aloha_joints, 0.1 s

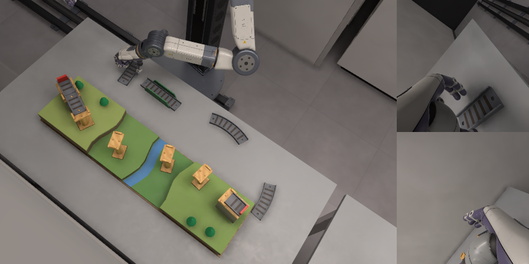R joints 40 40 -49 141 9 -61 148, 482 -15 1172, 37 93 -4, 91 -37 -21, 96, tips 15 -12 123, 21 106 124, 4 106 125, -13 107 122, -28 104 102. L joints 17 38 -49 115 39 -55 -24, 427 74 801, 25 5 -97, -29 96 -2, 62, tips 16 -9 124, 23 -86 125, 6 -85 125, -10 -41 66, -21 -39 59. Torso joints 736. Base. Camera 889 782 2033, -34 -24 -91, -70 71 8
[0.304, 0.656, -0.862, 2.015, 0.678, -0.964, -0.426, 0.64, 0.016, -0.009, 0.124, 0.023, -0.086, 0.125, 0.006, -0.085, 0.125, -0.010, -0.041, 0.066, -0.021, -0.039, 0.059, 0.693, 0.703, -0.848, 2.466, 0.155, -1.067, 2.583, 1.00, 0.015, -0.012, 0.123, 0.021, 0.106, 0.124, 0.004, 0.106, 0.125, -0.013, 0.107, 0.122, -0.028, 0.104, 0.102, 0.736, 0.000, 0.000, 0.000]

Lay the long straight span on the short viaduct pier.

[0.287, 0.643, -0.877, 1.962, 0.665, -0.914, -0.451, 0.57, 0.016, -0.012, 0.124, 0.023, -0.085, 0.125, 0.006, -0.083, 0.125, -0.010, -0.040, 0.066, -0.021, -0.039, 0.059, 0.693, 0.703, -0.848, 2.466, 0.155, -1.067, 2.583, 1.00, 0.015, -0.012, 0.123, 0.021, 0.106, 0.124, 0.004, 0.106, 0.125, -0.013, 0.107, 0.122, -0.028, 0.104, 0.102, 0.736, 0.000, 0.000, 0.000]
